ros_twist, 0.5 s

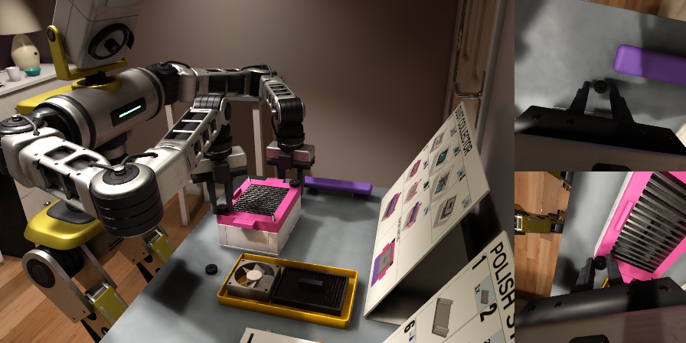R 324 -24 898, 0 0 -100, 79 61 0, 22. L 403 209 829, 0 0 -100, 100 -2 0, 37. Base. Camera 710 -734 1351, -35 83 -43, 93 36 -6

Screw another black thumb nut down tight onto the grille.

right_twist: {linear: {x: -0.001, y: 0.000, z: 0.000}, angular: {x: 0.00, y: 0.00, z: -0.07}}
right_gripper: {position: 0.036}
left_twist: {linear: {x: 0.000, y: 0.000, z: 0.000}, angular: {x: 0.00, y: 0.00, z: 0.00}}
left_gripper: {position: 0.037}
cmd_vel: {linear: {x: 0.000, y: 0.000}, angular: {z: 0.000}}
